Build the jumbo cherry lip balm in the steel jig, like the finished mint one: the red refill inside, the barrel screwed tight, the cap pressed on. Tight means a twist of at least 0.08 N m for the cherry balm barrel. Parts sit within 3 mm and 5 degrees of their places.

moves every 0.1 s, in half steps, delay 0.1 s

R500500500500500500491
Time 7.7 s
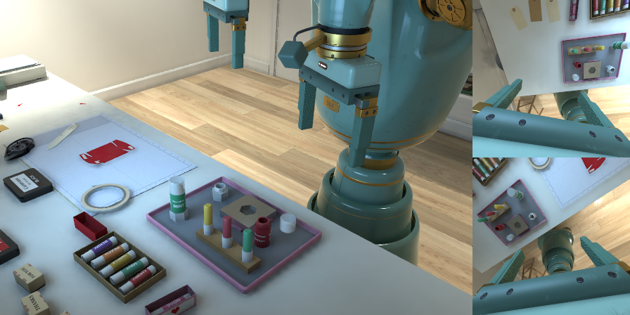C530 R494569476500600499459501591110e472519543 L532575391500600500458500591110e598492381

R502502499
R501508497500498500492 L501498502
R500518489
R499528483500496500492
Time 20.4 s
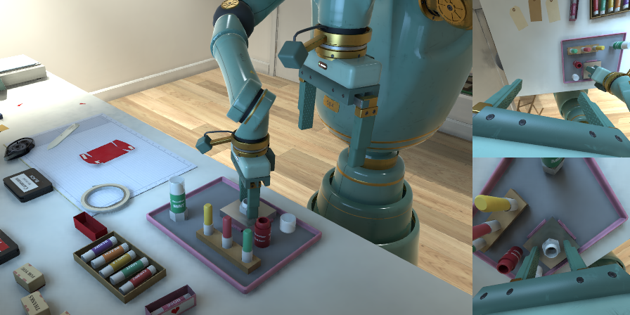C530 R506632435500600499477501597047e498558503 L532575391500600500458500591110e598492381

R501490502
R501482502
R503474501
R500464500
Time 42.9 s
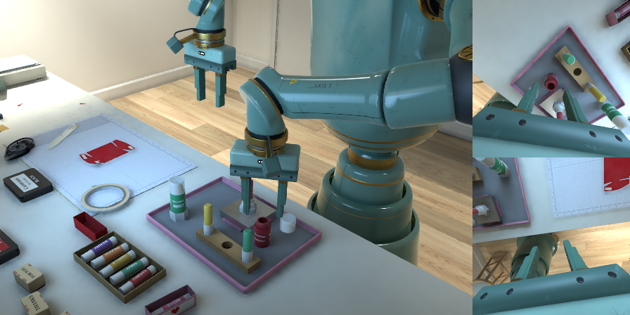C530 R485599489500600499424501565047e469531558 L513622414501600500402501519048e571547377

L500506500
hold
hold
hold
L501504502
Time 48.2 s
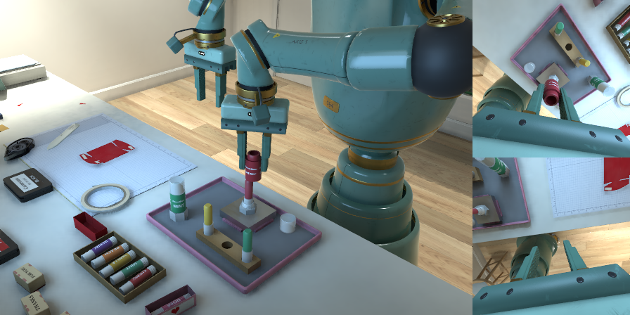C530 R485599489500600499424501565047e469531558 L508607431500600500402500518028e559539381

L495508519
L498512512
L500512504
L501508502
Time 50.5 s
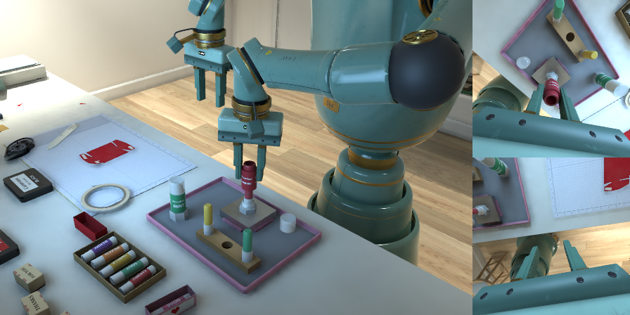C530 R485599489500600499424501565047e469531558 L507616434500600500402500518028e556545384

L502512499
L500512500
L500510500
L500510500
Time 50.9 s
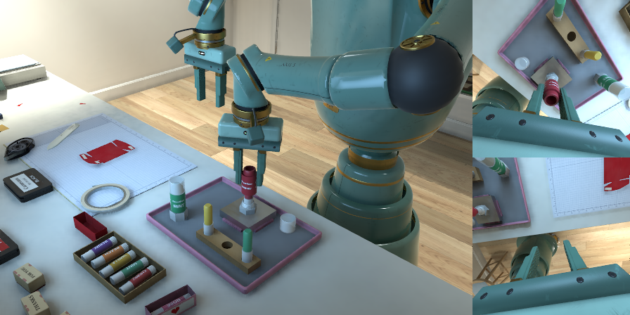C530 R485599489500600499424501565047e469531558 L507619434500600500402500518028e556547384

L501510502
L501510502
L501508502
L500508500
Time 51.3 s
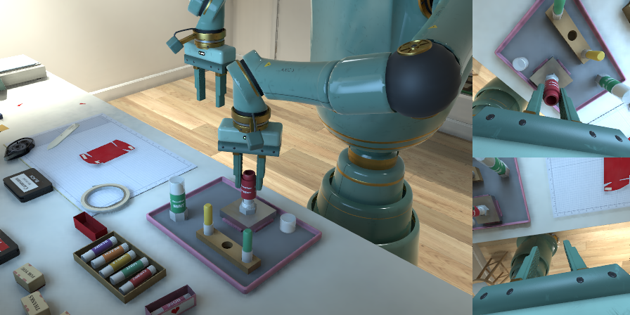C530 R485599489500600499424501565047e469531558 L507621434500600500402500518028e556548384

L500508500
L501506502
L501504502
L503504501
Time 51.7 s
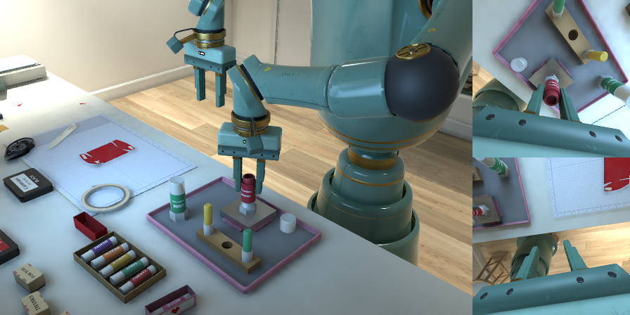C530 R485599489500600499424501565047e469531558 L507623434500600500402500518028e556549385

hold
L500500500
L500500500
hold
hold
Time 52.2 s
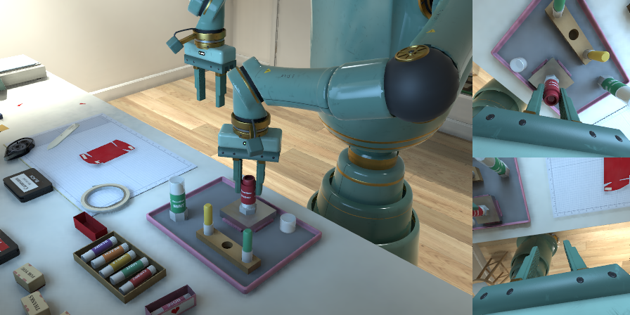C530 R485599489501600499424501565047e469531558 L507624434500600500402500518028e556549385

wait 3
L500500500
L500502500
L500502500
L502502499
L502504499
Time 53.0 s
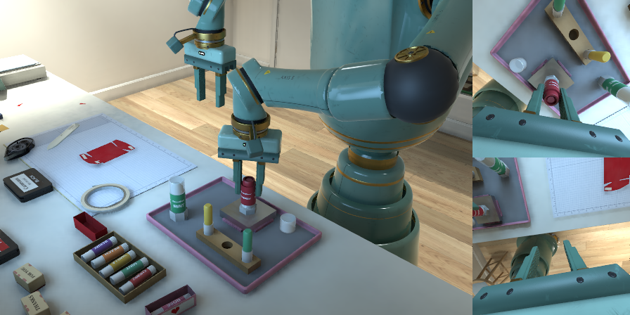C530 R485599489501600499424501565047e469531558 L507625434500600500402500518028e556550385

L500504500
L500504500
L500504500
L502506499
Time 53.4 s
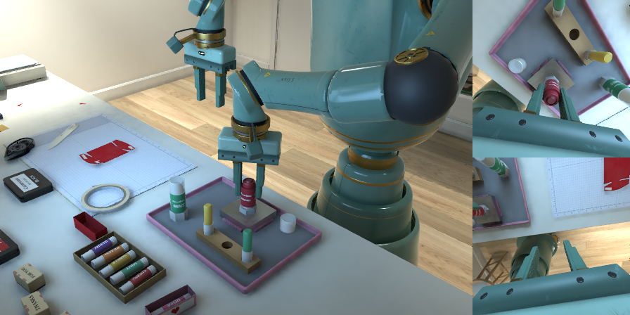C530 R485598489500600499424501565047e469531558 L507625434500600500402500518028e556550385

L500498500
hold
L500500500
hold
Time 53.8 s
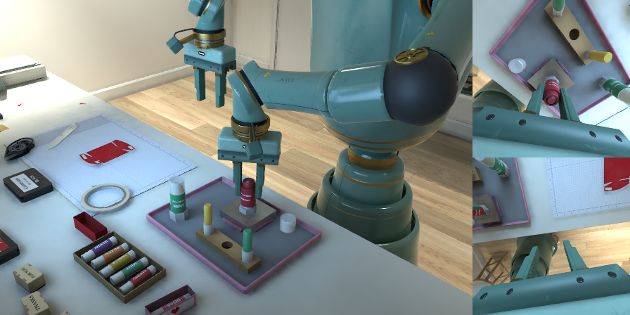C530 R485598489500600499424501565047e469531558 L507625434500600500402500518028e556550385

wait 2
L502500499500502500500
L502500499500510500500
L502500499499520498500
L500500500497534499500
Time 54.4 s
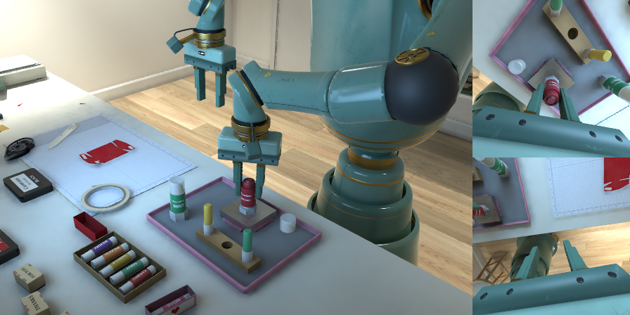C530 R485599489500600499424501565047e469531558 L507625434500600500403500523028e556550385

L500502500498546501500
L502502499500556500500
L502500499500564500500
L502500499500568500500
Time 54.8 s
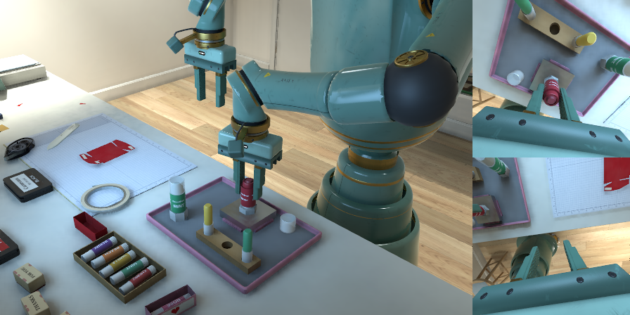C530 R485598489500600499424501565047e469531558 L506625434500600500418500557028e556551385

L502502499500568500500
L500502500500568500500
L500502500500570500500
L500500500500570500500
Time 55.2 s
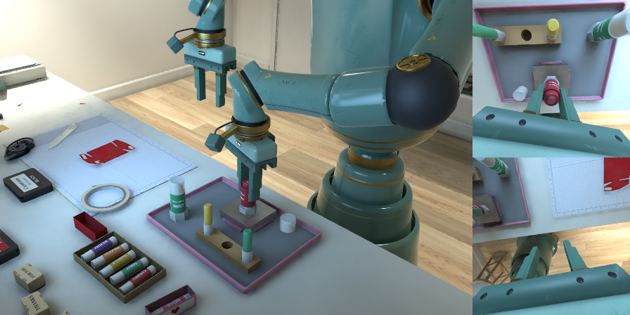C530 R485598489500600499424501565047e469531558 L506625434500600500457500590028e557552385

L500500500500568500500
L500502500500568500500
L500502500498568501500
L500500500498568501500
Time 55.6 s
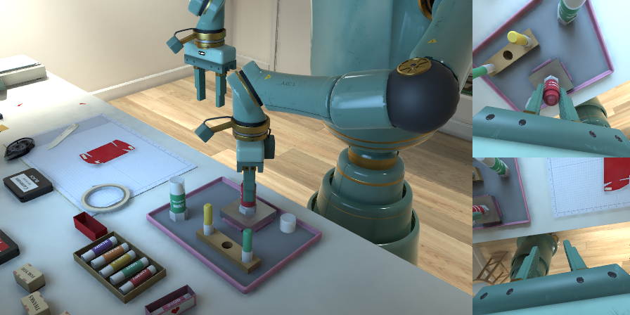C530 R485598489500600499424501565047e469531558 L506625434500600500515500599028e557554385

L500500500500568500500
L500500500500570500500
L500502500500570500500
L501502502500570500500
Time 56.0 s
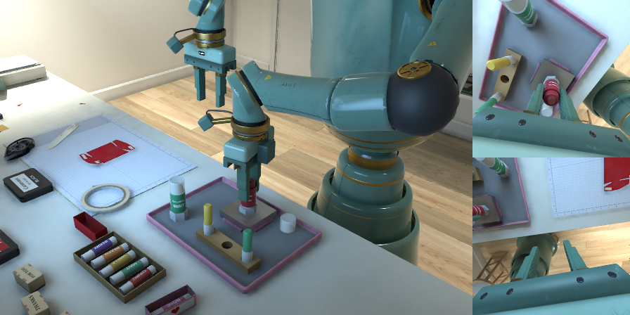C530 R485599489500600499424501565047e469531558 L506625434500600500557500582028e558554385

L501500502500568500500
L503500501500568500500
L502502499500568500500
L500502500500570500500
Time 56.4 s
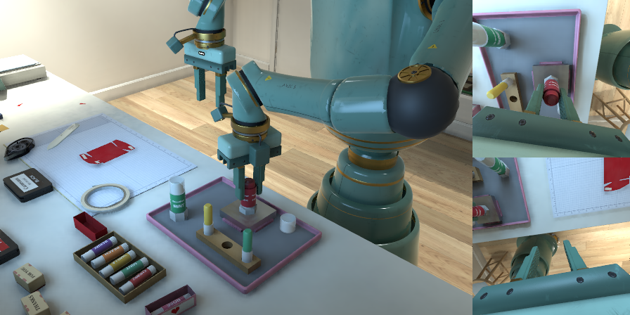C530 R485599489501600499424501565047e469531558 L506626434500600500590500543028e558555386

L501500502500568500500
L501500502500568500500
L503502501500568500500
L503502501500568500500
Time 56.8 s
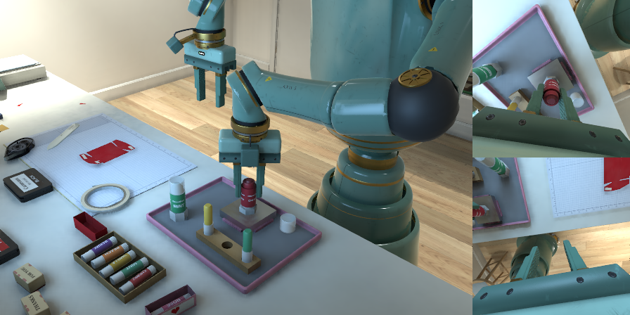C530 R485599489501600499424501565047e469531558 L506626434500600500600500492028e558557386

L503500501502570499500
L500500500502570499500
L501502502500568500500
L503502501500568500500
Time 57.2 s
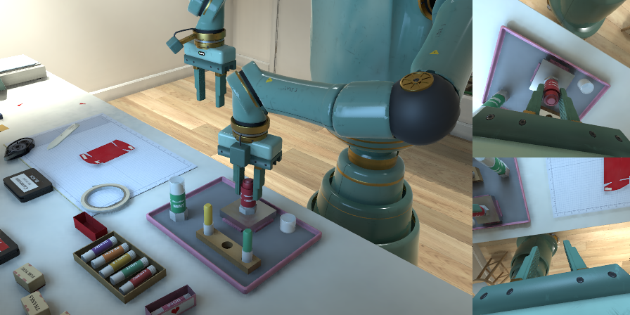C530 R485599489501600499424501565047e469531558 L506626434500600501582500443028e559558386

L503500501500570500500
L503500501500570500500
L503502501500568500500
L502502499502568499500
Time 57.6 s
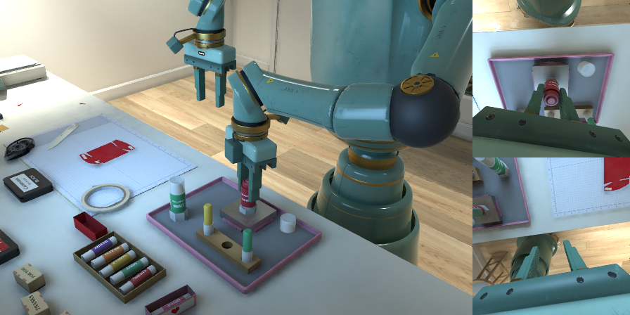C530 R485599489501600499424501565047e469531558 L506626435500600500542500409028e559559386

L502500499501568497500
L503500501499568498500
L503502501500568500500
L502502499500568500500
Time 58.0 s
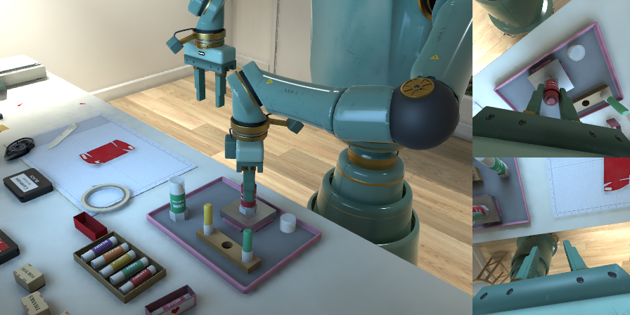C530 R485599489501600499424501565047e469531558 L506626435501600500492500400028e560560386

L502500499500568500500
L502500499500570500500
L502502499500568500500
L502502499499558498500
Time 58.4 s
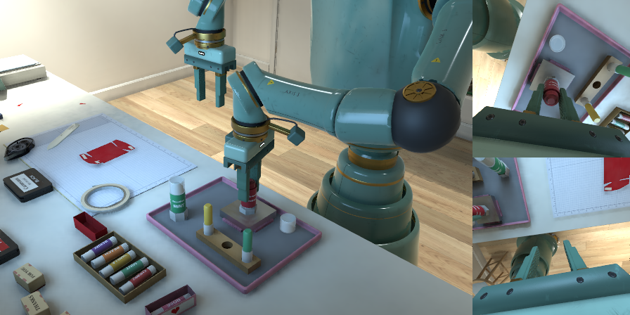C530 R485599489501600499424501565047e469531558 L507626434500600500438500422028e561561387

L502500499499548498500
L502500499500536500500
L502502499500524500500
L502502499500512500500
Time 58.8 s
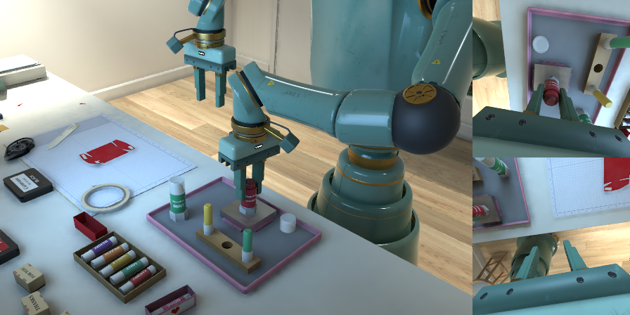C530 R485599489501600499424501565047e469531558 L507626434500600500419500441028e561562387

hold
hold
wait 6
L500500500500500500516
hold
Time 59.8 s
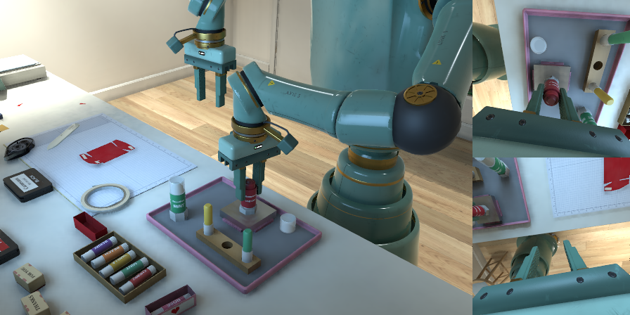C530 R485599489500600499424501565047e469531558 L507626434500600500417500444028e561562387

hold
hold
hold
L500498500500488500500
L500498500500446500500
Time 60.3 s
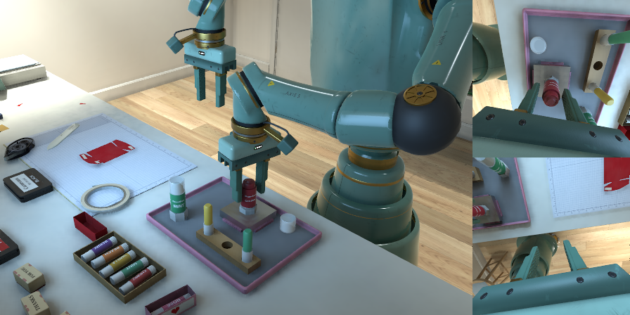C530 R485598489500600499424501565047e469531558 L507626434500600500418500443044e561562387

L503498501500402500500
L503498501500384500500
L500500500500382500500
L500500500498382501500
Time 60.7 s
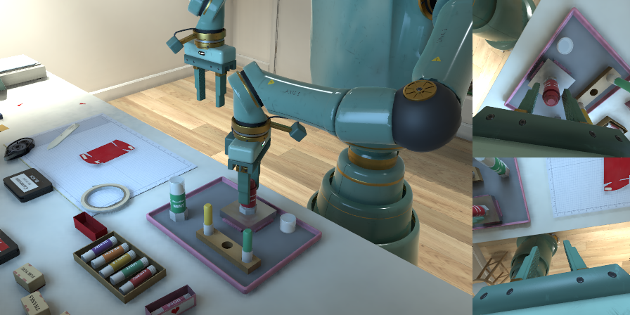C530 R485598489500600499424501565047e469531558 L507626434500600500476500403044e560561386

L500498500498382501500
L501498502500380500500
L501500502500382500500
L500498500500384500500
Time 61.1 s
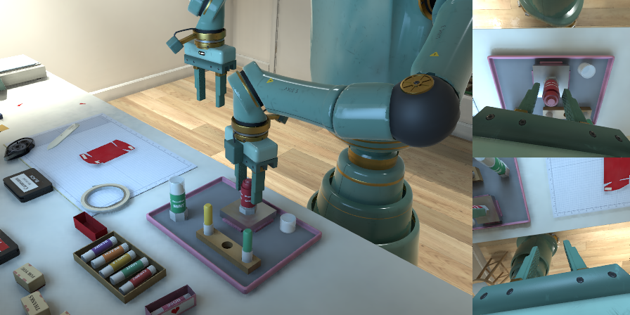C530 R485599489500600499424501565047e469531558 L506626435500600500561500420044e559559386

L502498499500382500500
L503500501500382500500
L501500502500382500500
L500500500500382500500
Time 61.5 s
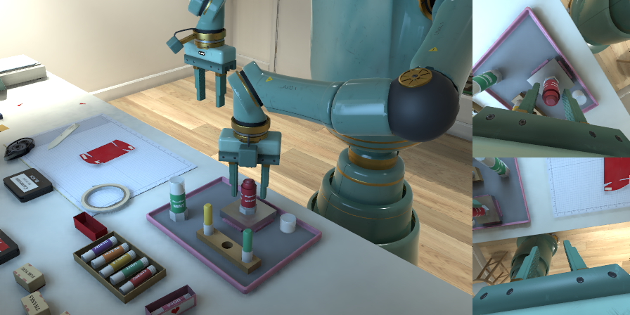C530 R485599489500600499424501565047e469531558 L506626434500600500600500508044e558556386

L500498500500392500500
L500498500500436500500
L503498501500480500500
hold
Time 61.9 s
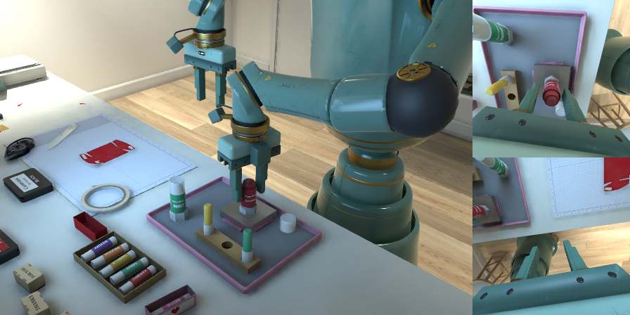C530 R485599489500600499424501565047e469531558 L506626434500600500583500556044e558555386

L500500500500500500500
L500500500
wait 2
L500498500500500500494
hold
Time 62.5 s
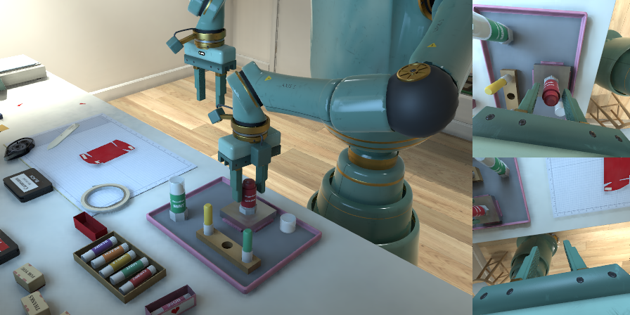C530 R485599489500600499424501565047e469531558 L506626434500600500583500556044e558555386

hold
L503500501500500500494
hold
L500500500500500500494
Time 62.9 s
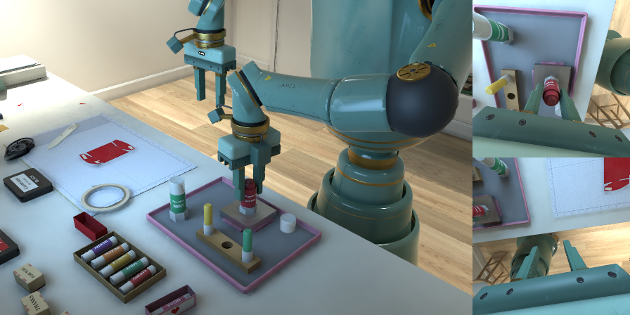C530 R485599489500600499424501565047e469531558 L506626434500600500583500556032e558555386

hold
L500498500500500500494
hold
hold
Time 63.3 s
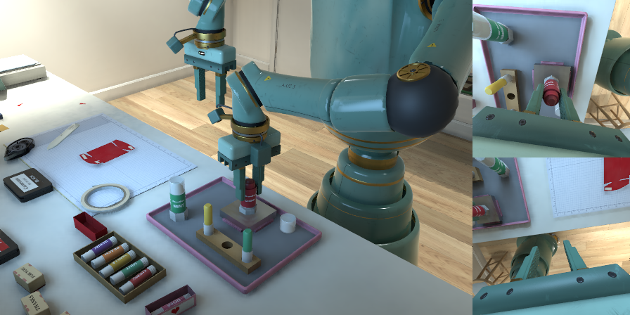C530 R485599489500600499424501565047e469531558 L506626434500600500583500556028e558555386

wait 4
L503500501500504500500
L503500501500514500500
L500500500500526500500
L500500500500530500500
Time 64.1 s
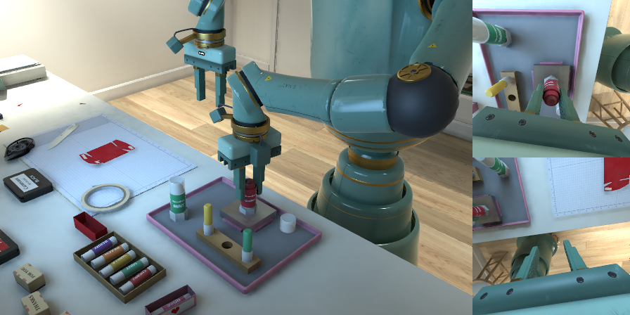C530 R485599489501600499424501565047e469531558 L506626434500600500587500550028e558555386

L501500502500530500500
L501500502500530500500
L500500500500530500500
L500500500500530500500
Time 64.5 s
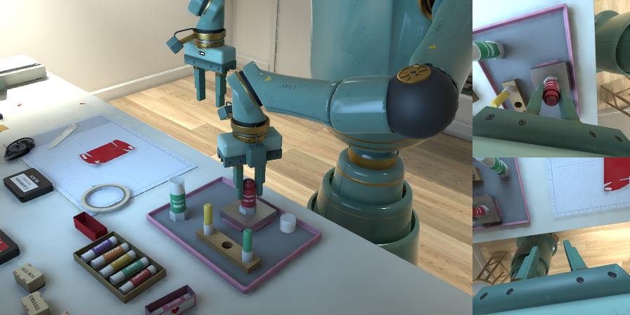C530 R485599489501600499424501565047e469531558 L506626434500600500596500529028e558556386

L501500502500530500500
L501500502500530500500
L501500502500530500500
L502498499500530500500
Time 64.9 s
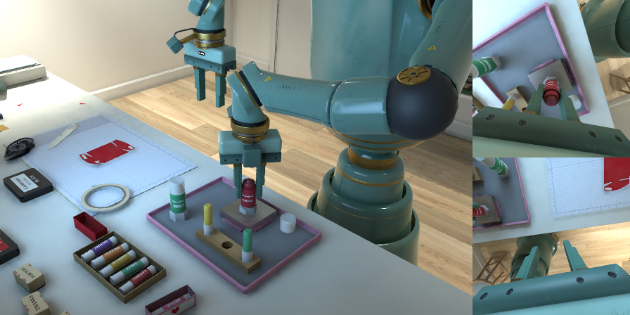C530 R485599489501600499424501565047e469531558 L506626434500600500600500506028e558556386

L502498499500532500500
L500500500500532500500
L501500502500530500500
L501498502500530500500
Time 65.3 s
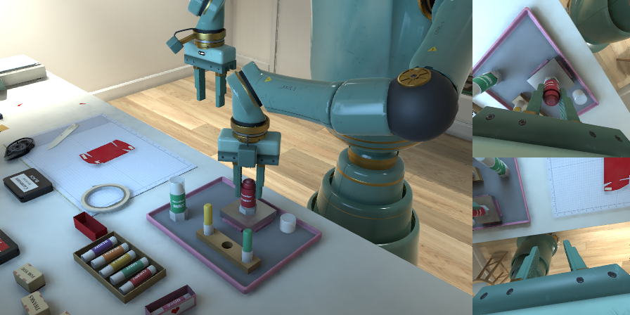C530 R485598489500600499424501565047e469531558 L506626434500600500598499482028e558557386

L503500501500530500500
L503500501500530500500
L502500499500528500500
hold
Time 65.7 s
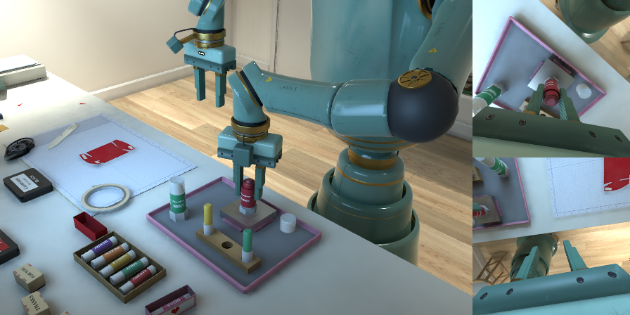C530 R485599489501600499424501565047e469531558 L506626434500600499592500460028e558557386

L500500500500504500500
hold
hold
L501498502500506500500
L501500502500534500500
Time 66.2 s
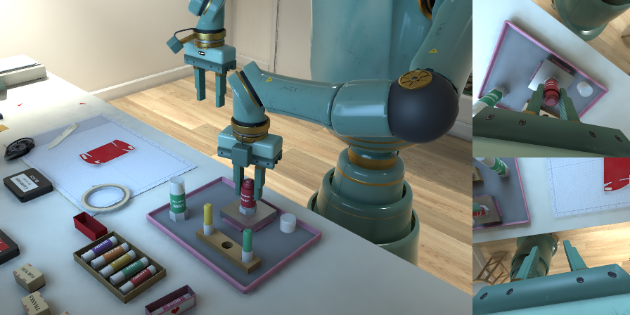C530 R485599489500600499424501565047e469531558 L506626434500600500590500456028e558557386

L501500502500562500500
L502500499500572500500
L502500499502574499500
L502500499500576500500
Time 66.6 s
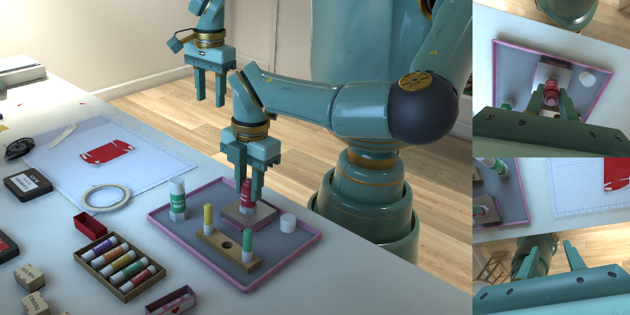C530 R485599489501600499424501565047e469531558 L506626435500600499567500426028e559558386

L503500501500576500500
L501498502500574500500
L500498500500574500500
L500498500500576500500
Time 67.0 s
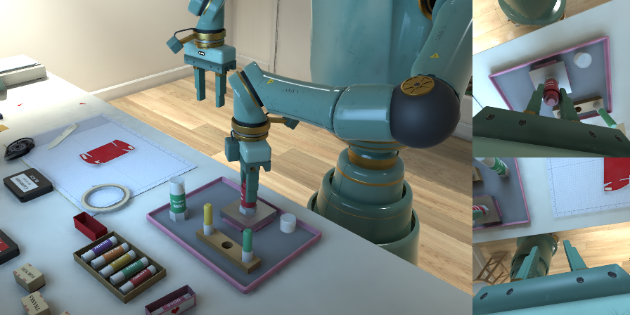C530 R485599489501600499424501565047e469531558 L506626435500600500509500400028e560560386

L501500502500574500500
L501500502500574500500
L500498500500574500500
L502498499502576499500
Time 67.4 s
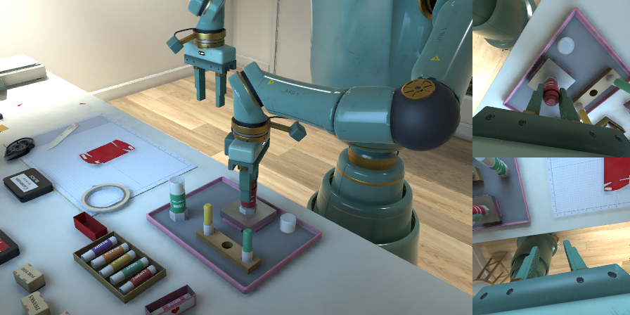C530 R485599489500600499424501565047e469531558 L507626434500600500461500408028e560560386

L502500499500554500500
L501500502500524500500
hold
hold
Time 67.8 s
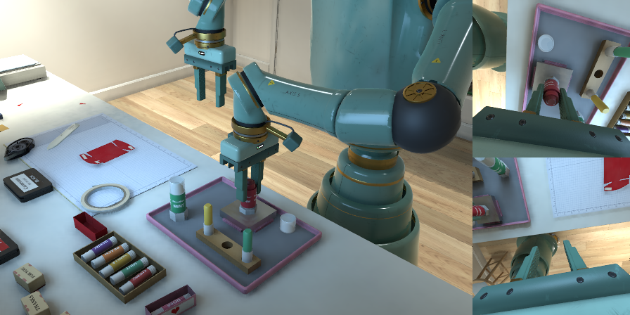C530 R485598489500600499424501565047e469531558 L507626434500600500428500430028e560561387

L500500500500500500516
hold
hold
hold
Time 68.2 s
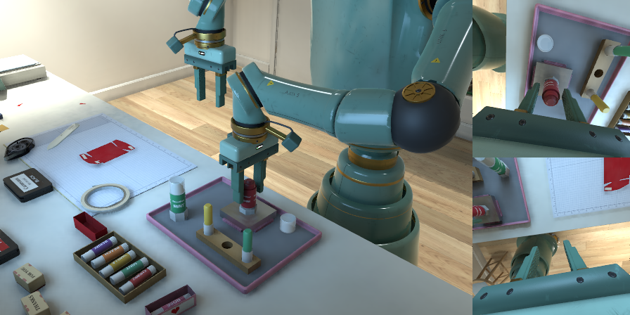C530 R485599489501600499424501565047e469531558 L507626434500600500428500431044e560561387

hold
L503498501500488500500
L503498501500446500500
L500498500500404500500
L500498500500384500500
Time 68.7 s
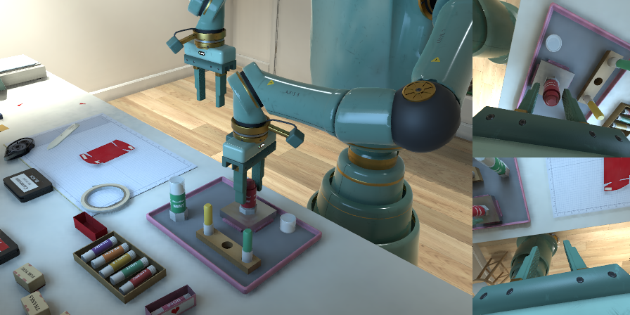C530 R485599489500600499424501565047e469531558 L507626434500600500450500414044e560561387

L500498500498382501500
L502500499498380501500
L502500499500382500500
L500498500500382500500
